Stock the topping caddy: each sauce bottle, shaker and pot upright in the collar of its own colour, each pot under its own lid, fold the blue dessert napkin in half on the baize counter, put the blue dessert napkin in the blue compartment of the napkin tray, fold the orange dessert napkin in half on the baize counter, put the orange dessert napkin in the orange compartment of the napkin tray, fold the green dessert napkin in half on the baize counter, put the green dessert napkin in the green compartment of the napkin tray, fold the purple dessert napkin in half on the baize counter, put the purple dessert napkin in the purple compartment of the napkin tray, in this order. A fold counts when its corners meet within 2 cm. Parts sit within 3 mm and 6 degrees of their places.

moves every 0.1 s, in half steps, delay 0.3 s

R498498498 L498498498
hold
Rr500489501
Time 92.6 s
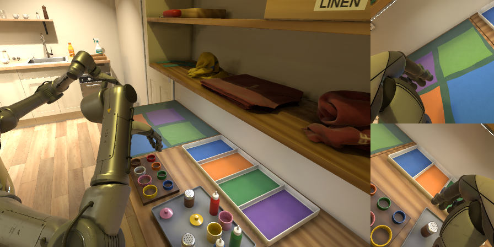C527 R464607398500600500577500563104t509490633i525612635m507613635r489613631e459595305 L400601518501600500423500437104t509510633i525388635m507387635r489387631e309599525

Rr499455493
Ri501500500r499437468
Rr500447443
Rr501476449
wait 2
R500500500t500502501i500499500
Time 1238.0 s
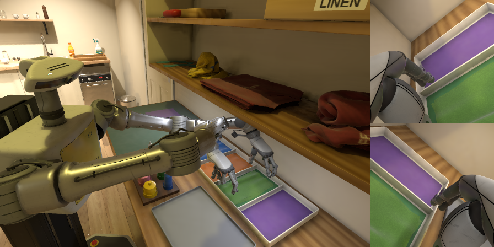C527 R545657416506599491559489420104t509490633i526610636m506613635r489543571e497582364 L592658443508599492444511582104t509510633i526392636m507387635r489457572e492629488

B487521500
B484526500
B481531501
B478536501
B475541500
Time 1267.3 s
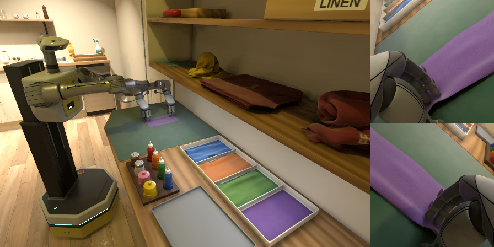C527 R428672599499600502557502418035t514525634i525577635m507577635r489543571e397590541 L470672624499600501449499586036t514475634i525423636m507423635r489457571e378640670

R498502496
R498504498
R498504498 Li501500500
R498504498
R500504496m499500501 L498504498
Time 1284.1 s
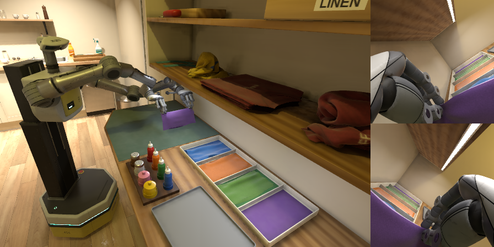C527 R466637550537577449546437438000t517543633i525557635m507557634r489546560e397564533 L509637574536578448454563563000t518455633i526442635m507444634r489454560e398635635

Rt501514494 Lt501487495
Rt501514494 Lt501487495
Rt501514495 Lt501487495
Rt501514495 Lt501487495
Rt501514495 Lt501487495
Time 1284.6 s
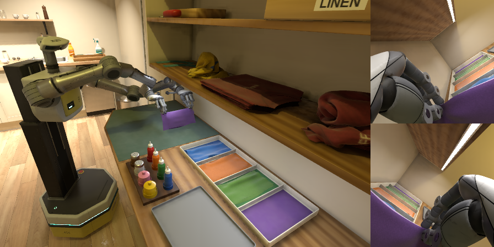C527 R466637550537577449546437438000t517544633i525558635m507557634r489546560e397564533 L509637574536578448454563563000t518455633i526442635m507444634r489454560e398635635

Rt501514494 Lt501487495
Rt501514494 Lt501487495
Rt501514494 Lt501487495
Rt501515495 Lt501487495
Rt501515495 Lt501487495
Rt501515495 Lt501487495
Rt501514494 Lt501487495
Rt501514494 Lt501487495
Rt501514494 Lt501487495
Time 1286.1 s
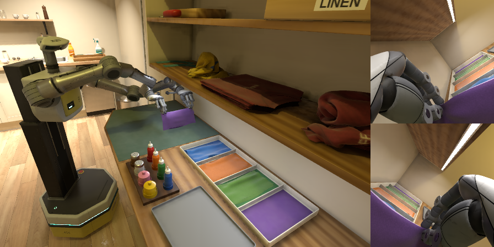C527 R466637550537577449546437438000t517544633i525558635m507557634r489546560e397564533 L509637574536578448454563563000t518455633i526442635m507444634r489454560e398635635

Rt501515495 Lt501487495
Rt501515495 Lt501487495
Rt501515495 Lt501487495
Rt501514494 Lt501487495
Rt501514494 Lt501487495
Rt501514494 Lt501487495
Rt501514495 Lt501487495
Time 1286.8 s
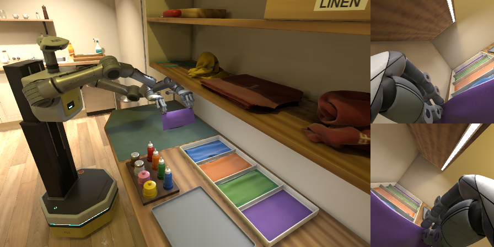C527 R466637550537577449546437438000t517544633i525558635m507557634r489546560e397564533 L509637574536578448454563563000t518455633i526442635m507444634r489454560e398635635

Rt501514495 Lt501487495
Rt501514495 Lt501487495
Rt501514494 Lt501487495
Rt501514494 Lt501487495
Rt501514494 Lt501487495
Rt501515495 Lt501487495
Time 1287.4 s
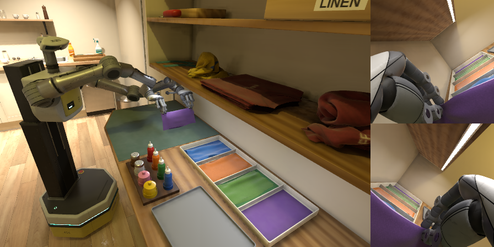C527 R466637550537577449546437438000t517544633i525558635m507557634r489546560e397564533 L509637574536578448454563563000t518455633i526442635m507444634r489454560e398635635

Rt501515495 Lt501487495
Rt501515495 Lt501487495
Rt501514494 Lt501487495
Rt501514494 Lt501487495
Rt501514494 Lt501487495
Rt501514495 Lt501487495
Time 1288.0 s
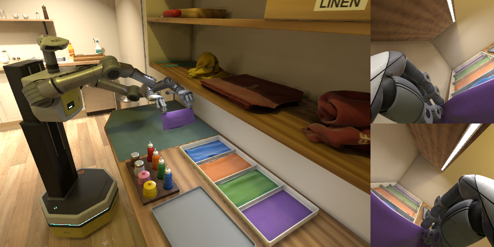C527 R466637550537577449546437438000t517544633i525558635m507557634r489546560e397564533 L509637574536578448454563563000t518455633i526442635m507444634r489454560e398635635

Rt501514495 Lt501487495
Rt501514495 Lt501487495
Rt501514494 Lt501487495
Rt501514494 Lt501487495
Rt501514494 Lt501487495
Rt501515495 Lt501487495
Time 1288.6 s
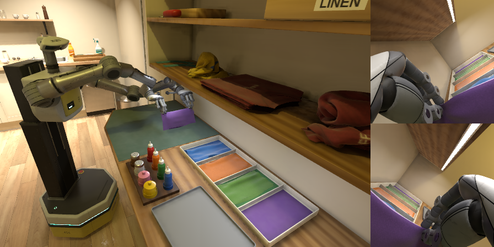C527 R466637550537577449546437438000t517544633i525558635m507557634r489546560e397564533 L509637574536578448454563563000t518455633i526442635m507444634r489454560e398635635

Rt501515495 Lt501487495
Rt501515495 Lt501487495
Rt501514494 Lt501487495
Rt501514494 Lt501487495
Rt501514494 Lt501487495
Rt501514495 Lt501487495
Rt501514495 Lt501487495
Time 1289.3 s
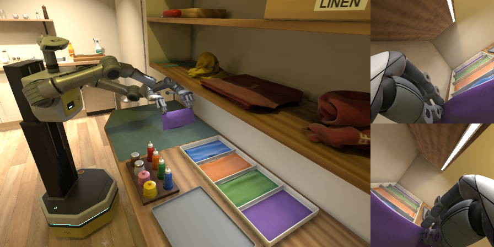C527 R466637550537577449546437438000t517544633i525558635m507557634r489546560e397564533 L509637574536578448454563563000t518455633i526442635m507444634r489454560e398635635

Rt501514495 Lt501487495
Rt501514494 Lt501487495
Rt501514494 Lt501487495
Rt501514494 Lt501487495 B501498500
Rt501515495 Lt501487495 B503494500
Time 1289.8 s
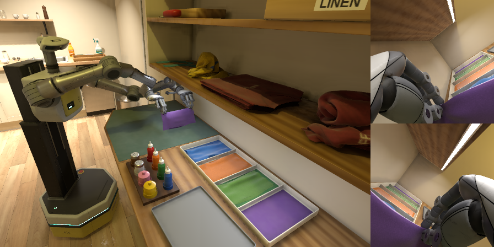C527 R466637550537577449546437438000t517544633i525558635m507557634r489546560e397564533 L509637574536578448454563563000t518455633i526442635m507444634r489454560e398635635

Rt501515495 Lt501487495 B506490500
Rt501515495 Lt501487495 B510485500
Rt501514494 Lt501487495 B513480500
Rt501514494 Lt501487495 B515475500
Rt501514494 Lt501487495 B517471500
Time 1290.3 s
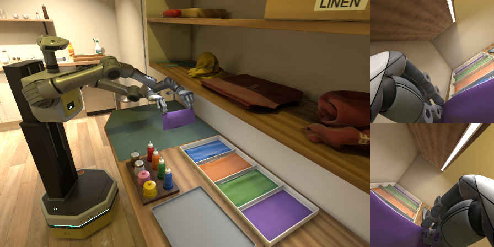C527 R469637546538577449546437438000t517544634i525558635m507557634r489546560e399564529 L511637570536577448454563563000t518455633i526442635m507444634r489454560e401635630

Rt501514495 Lt501487495 B520467500
Rt501514495 Lt501487495 B522463500
Rt501514495 Lt501487495 B525459499
Rt501514494 Lt501487495 B527456499
Rt501514494 Lt501487495 B529452500
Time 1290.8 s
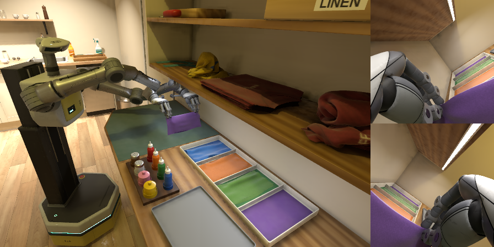C527 R478637531537577449546437438000t517544633i525558635m507557634r489546560e408564513 L521637554536578448454563563000t518455633i526442635m507444634r489454560e410635615

Rt501514494 Lt501487495 B531449500
Rt501515495 Lt501487495 B533446500
Rt501515495 Lt501487495 B534444499
Rt501515495 Lt501487495 B536441499
Rt501514494 Lt501487495 B537439499
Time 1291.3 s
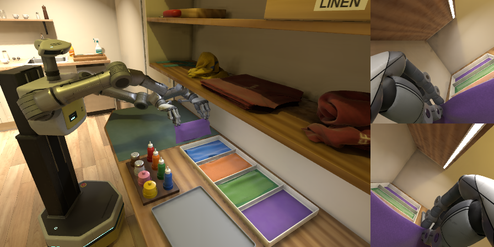C527 R493637505537577449546437438000t517543633i525557635m507557634r489546560e423564488 L536637528536578448454563563000t518455633i526442635m507444634r489454560e425635589

Rt501514494 Lt501487495 B538437500
Rt501514494 Lt501487495 B539436500
Rt501514495 Lt501487495 B540435499
Rt501514495 Lt501487495 B540434499
Rt501514495 Lt501487495 B540434499
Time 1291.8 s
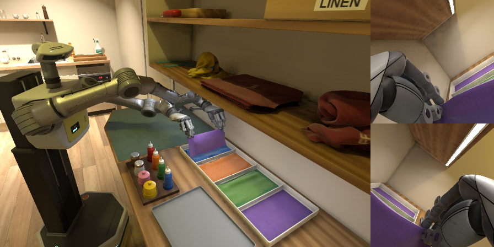C527 R512637472537577449546437438000t517544633i525558635m507557634r489546560e442564455 L555637496536578448454563563000t518455633i526442635m507444634r489454560e445635556

Rt501514494 Lt501487495 B540434500
Rt501514494 Lt501487495 B540434500
Rt501514494 Lt501487495 B540434500
Rt501515495 Lt501487495 B539435499
Rt501515495 Lt501487495 B538437499
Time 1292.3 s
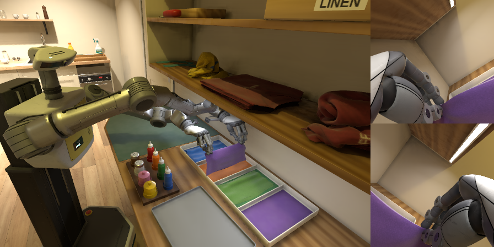C527 R533637437537577449546437438000t517544633i525558635m507557634r489546560e463564420 L576637460536578448454563563000t518455633i526442635m507444634r489454560e465635521

Rt501515495 Lt501487495 B537439499
Rt501514494 Lt501487495 B536441500
Rt501514494 Lt501487495 B535443500
Rt501514494 Lt501487495 B533445500
Rt501514495m499494497 Lt501487495 B532448499
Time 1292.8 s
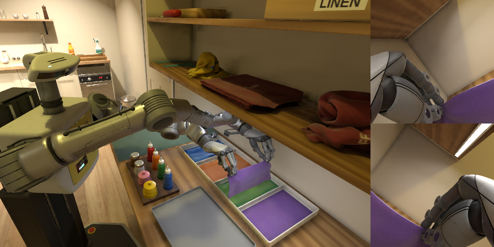C527 R552637403537577449546437438000t518544633i525558635m507557634r489546560e482564387 L595637427536578448455563563000t518455633i526442635m507444634r489454560e485635488

Rt501514495 Lt501487495 B530451499
Rt501514495 Lt501487495 B527455500
Rt501514495 Lt501487495 B525458500
Rt501514494 Lt501487495 B523462500
Rt501514494 Lt501487495 B521466500
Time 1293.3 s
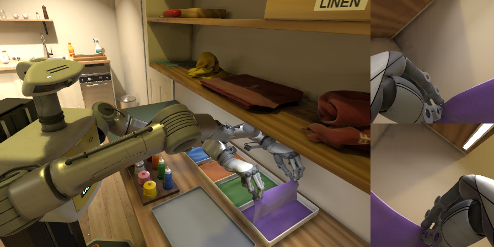C527 R568637376537577449546437438000t518544633i525558635m506557634r489546560e498564360 L611637399536578448455563563000t518455633i526442635m507444634r489454560e501635461

Rt501514494 Lt501487495 B518470500
Rt501514495 Lt501487495 B515475499
Rt501514495 Lt501487495 B512480500
Rt501514495 Lt501487495 B510484500
Rt501514495 Lt501487495 B507488500
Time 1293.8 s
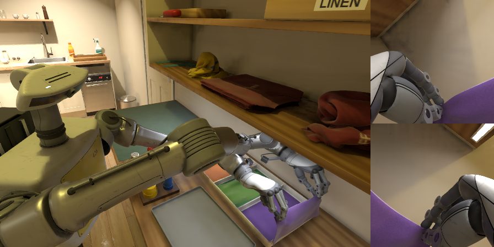C527 R578637358537577449546437438000t518544633i525558635m506556634r489546560e508564342 L621637382536578448455563563000t518455633i526442635m507444634r489454560e511635444

Rt501514495 Lt501487495 B504493500
Rt501514494 Lt501487495
Rt501514494 Lt501487495
Rt501514494 Lt501487495
Rt501514495 Lt501487495
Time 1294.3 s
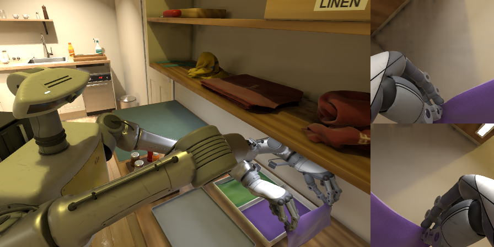C527 R581637353537577449546437438000t518544633i525558635m506557634r489546560e511564337 L624637376536578448455563563000t518455633i526442635m507444634r489454560e514635438

Rt501514495 Lt501487495
Rt501514495 Lt501487495
Rt501514495 Lt501487495
R496498498t501514495 Lt501487495
Rt501514494 Lt501487495
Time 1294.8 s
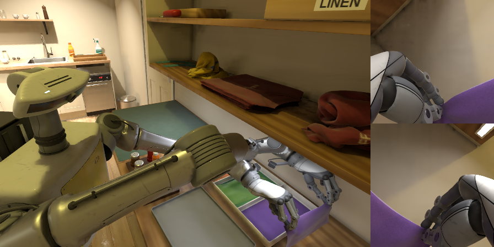C527 R581637353537577449546437438000t518544633i525558635m506557634r489546560e511564337 L624637377536578448455563563000t518455633i526442635m507444634r489454560e514635438

Rt501514494 Lt501487495
Rt501514494 Lt501487495
Rt501514495 Lt501487495
Rt501514495 Lt501487495
Rt501514495 Lt501487495
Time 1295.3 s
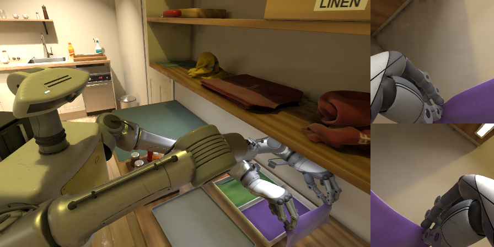C527 R581637353537577449546437438000t518544633i525558635m506556634r489546560e511564337 L624637377536578448455563563000t518455633i526442635m507444634r489454560e514635438

Rt501514495 Lt501487495
Rt501514494 Lt501487495
Rt501514494 Lt501487495
Rt501514494 Lt501487495
Rt501514495 Lt501487495
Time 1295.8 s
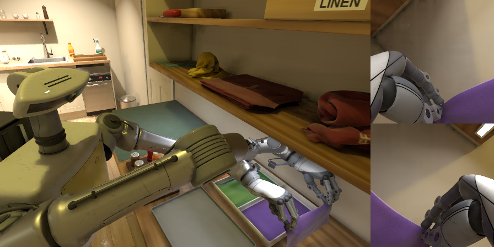C527 R581637353537577449546437438000t518544633i525558635m506557634r489546560e511564337 L624637377536578448455563563000t518455633i526442635m507444634r489454560e514635438

Rt501514495 Lt501487495
Rt501514495 Lt501487495
Rt501514495 Lt501487495
Rt501514495 Lt501487495
Rt501514494 Lt501487495
Rt501514494 Lt501487495
Rt501514494 Lt501487495
Rt501514495 Lt501487495
Rt501514495 Lt501487495
Rt501514495 Lt501487495
Rt501514495 Lt501487495
Rt501514494 Lt501487495
Rt501514494 Lt501487495
Rt501514494 Lt501487495
Rt501514495 Lt501487495
Rt501514495 Lt501487495
Rt501514495 Lt501487495
Rt501514495 Lt501487495
Rt501514495 Lt501487495
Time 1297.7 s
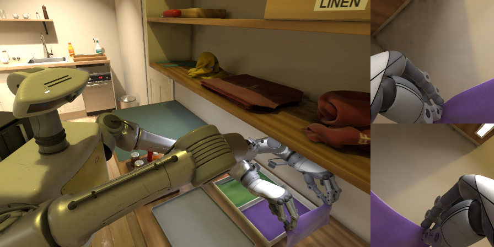C527 R581637353537577449546437438000t518544633i525558635m506557634r489546560e511564337 L624637377536578448455563563000t518455633i526442635m507444634r489454560e514635438

Rt501514494 Lt501487495
Rt501514494 Lt501487495
Rt501514494 Lt501487495
Rt501514495 Lt501487495
Rt501514495 Lt501487495
Rt501514495 Lt501487495
Rt501514495 Lt501487495
Rt501514494 Lt501487495
Rt501514494 Lt501487495
Rt501514494 Lt501487495
Rt501514495 Lt501487495
Rt501514495 Lt501487495
Rt501514495 Lt501487495
Rt501514495 Lt501487495
Rt501514495 Lt501487495
Rt501514494 Lt501487495
Rt501514494 Lt501487495
Rt501514494 Lt501487495
Rt501514495 Lt501487495
Rt501514495 Lt501487495
Rt501514495 Lt501487495
Rt501514495 Lt501487495
Rt501514494 Lt501487495
Rt501514494 Lt501487495
Rt501514494 Lt501487495
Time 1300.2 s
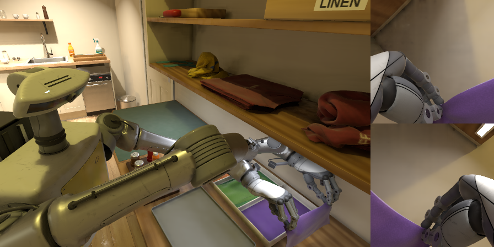C527 R581637353537577449546437438000t518544633i525558635m506556634r489546560e511564337 L624637377536578448455563563000t518455633i526442635m507444634r489454560e514635438

Rt501514495 Lt501487495
Rt501514495 Lt501487495
Rt501514495 Lt501487495
R500502500502500502500t501514495 L500502502502500502500t501487495
R504508502506500504500t501514495 L502506504504500504500t501487495
R508514505508500505500t501514494 L505512508508500505500t501487495
R508516507510498505500t501514494 L505516510510500505500t501487495
R505516514510498507500t501514495 L503518514512500505500t501487495
R501514516510500507500t501514495 L499516516512500507500t501487495
R497512518510500505500t501514495 L497512518508500505500t501487495
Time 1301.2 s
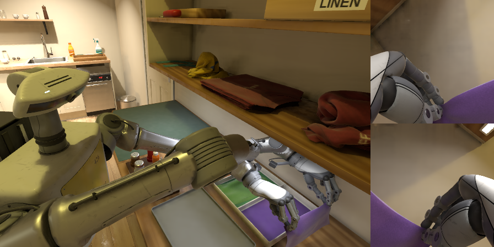C527 R582640354534581452548441435000t518544633i525558635m506557634r489546560e512566336 L625639378533581451453559565000t518455633i526442635m507444634r489454560e515633438

R493512520t501514495 L495510522506500504500t501487495
R491510523504498502500t501514495 L489510523504500504500t501487495
R488510525504498504500t501514495 L486508525504500504500t501487495
R486508525506500504500t501514494 L484506525504500504500t501487495
R484508525506500504500t501514495 L482506525506500504500t501487495
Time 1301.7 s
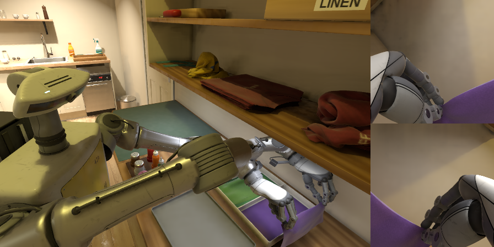C527 R582644360531585458551448431000t518544633i525558635m506557634r489546560e512569338 L625644384529586458450552570000t518455633i526442635m507444634r489454560e515631440

R484508525506500504500t501514495 L482508525508500503500t501487495
R484508525508500505500t501514495 L484508525508500505500t501487495
R483510523510500505500t501514495 L483508523508500507500t501487495
R483510523510500507500t501514494 L483510523508500507500t501487495
R481512523510500507500t501514494 L483512523510500507500t501487495
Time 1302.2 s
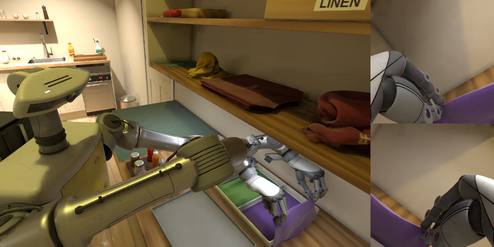C527 R579647367528588462553453429000t518544633i525558635m506557634r489546560e511572340 L621647391527589462449546572000t518455633i526442635m507444634r489454560e513632445

R483512521510500507500t501514495 L482512525510500507500t501487495
R485512521510500507500t501514495 L483514523512500507500t501487495
R487514523513500509500t501514495 L485514521513500509500t501487495
R487514519513500509500t501514495 L487510519510500507500t501487495
R489510515510500507500t501514495 L489508517508500505500t501487495
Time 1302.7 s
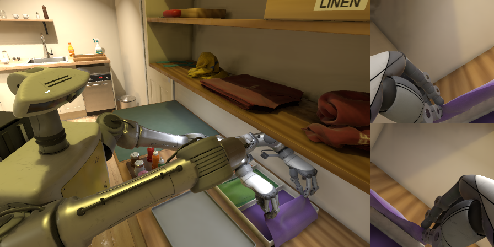C527 R575650374522593470555463425000t518544633i525558635m506557634r489546560e512573341 L617651398521593470446537576000t518455633i526442635m507444634r489454560e512632449

R491504509506500504500t501514495 L491506511508500505500t501487495
R492502505504500502500t501514494 L492504505t501487495
R496502500t501514494 Lt501487495
Rt501514495 Lt501487495
R498498498t501514495 Lt501487495
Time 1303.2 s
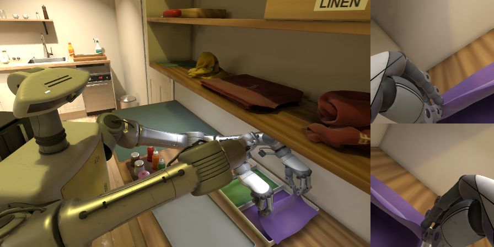C527 R572654379516596478557473423000t518545633i525558635m506557634r489546560e512575341 L615654403515596478444527578000t518455633i526442635m507444634r489454560e512631451

Rt501514495 Lt501487495
Rt501514495 Lt501487495
Rt501514495 Lt501487495
Rt501514495 Lt501487495
Rt501514494 Lt501487495
Rt501514494i498491497 Lt501487495
R496502500502500502500t501514495 L496500500502500502500t501487495
R494506504504500504500t501514495 L494504502504500504500t501487495
R492510506506500504500t501514495 L492510506506500504500t501487495
R493510508508498505500t501514494m500493497 L493512508508500503500t501487495
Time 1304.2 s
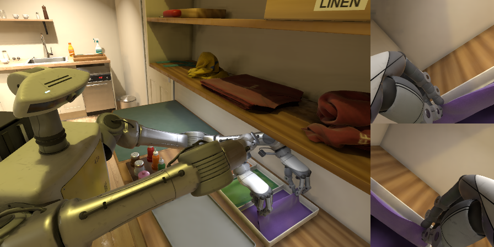C527 R572654380515597479557474422000t518544633i525558635m506557634r489546560e512575341 L615654403514597478444526578000t518455633i526442635m507444634r489454560e512631451

R491512509508498505500t501514494 L491514509508502505500t501487495
R490514507508500505500t501514494 L491514509510502507500t501487495
R490516507510500507500t501514494m500494497 L491516511510500507500t501487495
R493516508510500507500t501515494 L491514513508500505500t501487495
R491516511508500505500t501515495 L491516513508500505500t501487495
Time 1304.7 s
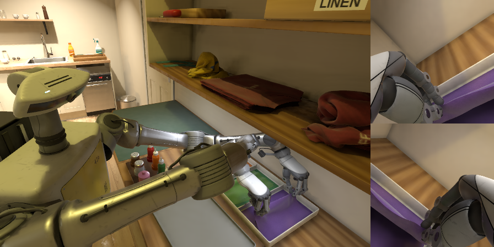C527 R570658382511598485559482421000t518544633i525558635m506556634r489546560e513577340 L613659406509598485443518580000t518455633i526442635m507444634r489454560e512630451

R491514511506500504500t501515495 L491516511508500505500t501487495
R493514508506500504500t501515495 L493514508506500504500t501487495
R494514506506500504500t501515494 L494510506504500502500t501487495
R494510504t501515494m499493497 L494506504504500502500t501487495
R496504502502500502500t501515494i498491496 L494504502t501487495
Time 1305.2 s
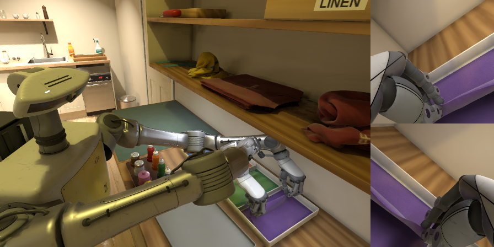C527 R569663386506600492559490420000t518544634i525558636m507557634r489546560e514580339 L611663410505600492443509581000t518455633i526442635m507444634r489454560e512630451

R496500498t501515494 Lt501487495
Rt501515495 Lt501487495
Rt501515495 Lt501487495
Rt501515495 Lt501487495
Rt501514494 Lt501487495
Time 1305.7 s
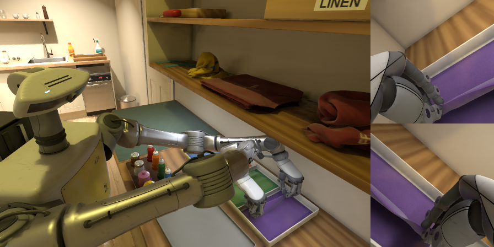C527 R568665386504600494560493420000t518545634i525558635m506556635r489546560e514582339 L611665411504600494442507581000t518455633i526442635m507444634r489454560e512630451

R498498500t501514494 Lt501487495
R496502502498500498500t501514494 L496502500498500500500t501487495
R494508504496500496500t501515494 L494506504496500498500t501487495
R493514508494500494500t501515495i499490497 L493514510494498494500t501487495
R493518512494500494500t501515495e492536529 L491516513494498494500t501487495
R493516510494500494500t501515494e493538522 L491514509494500496500t501487495
R494510504t501515494m500492496e495526514 L492506503t501487495
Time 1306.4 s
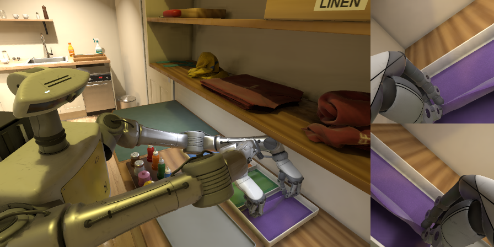C527 R568666387505600492559490420000t518545634i525558635m506556635r489546560e513584342 L610666411505600492442510581000t518455633i526442635m507444634r489454560e510632453

Rt501516494i497490496e497514508 L494502498498500498500t501487495
Rt501516494 L496498498t501487495
Rt501516494 Lt501487495
Rt501516494 Lt501487495
Rt501516494 L498498498t501487495
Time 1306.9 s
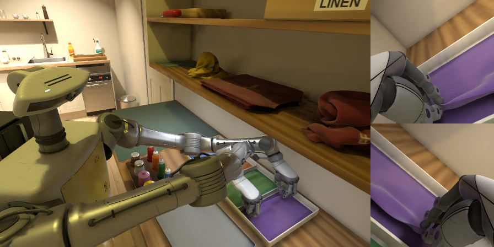C527 R567669389508599488559486421000t518544634i526557636m507556635r489546560e512588344 L609669413508599488442514580000t518455633i526442635m507444634r489454560e508636455

Rt501515494i497491496 Lt501488495i498507497
Rt500509497i498496498m500497498r500499503 L498496498t500494497i499503498m500500499r500501503
R498496500t499498499i500504499m500505499r500497507e500514502 Lt499504500i500496500m500494501r500503507
R496494500t498491501i500509500m500510501r500498507e502516500 L498494498t498510502i500492501m500490502r500501508
R496494500t498489501i500509500m500510501r500499506e500514500 L496492500t498511502i500491501m500490502r500501506
R496492500m500506501r500500505e500512500 L496490500i500494501m500495501r500501505
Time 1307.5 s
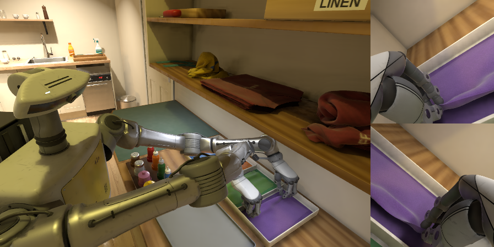C527 R567669390508599489559486421000t518545634i525559635m507558635r489545563e512588344 L609669413508599488442515580000t518455632i525441634m507442633r489455563e508635455

R498488500t499497500i500502500e502512500 L496488500i500498500r500501503
R498486498e502510498 L498484500
R496486498e500506500 L496484498
R496484498e500502500 L498484498
R498480498 L500478498
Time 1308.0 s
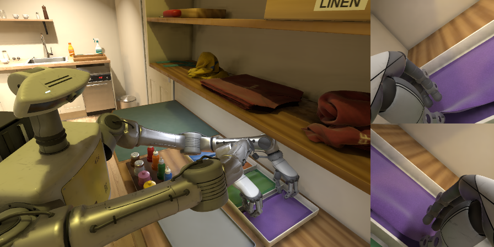C527 R567666390508599489559486421016t516534634i525567635m507567635r489544571e513589343 L609666414508599488442515580016t516466634i525433636m507433635r489457571e508634455

R498482496 L498480498
R498484496 L496484496
L496490498
hold
hold
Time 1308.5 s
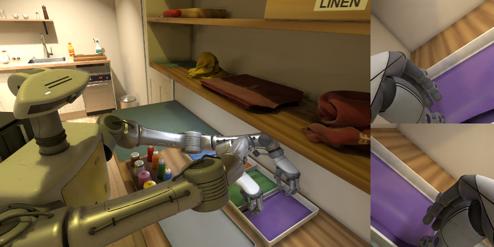C527 R567663390508599488559486421016t516535634i525567635m507567635r489544571e513587342 L609663413508599488442515580016t516466634i525433635m507433635r489457571e509633456

L498498496
R495494492t499496500i500503500m500503500 L498494494502500500500t499503500i500496500m500496500
R495490484t499493500i500507500m500507500 L499490492t499507500i500493500m500493500
R492484476502502502500t498490500i500510500m500510500 L501486488502500502500t498510500i500490500m500490500
R492480470t498489500i500511500m500511500 L503484486504500502500t498511500i500489500m500489500
R490478469502500502500 L503482484504500502500
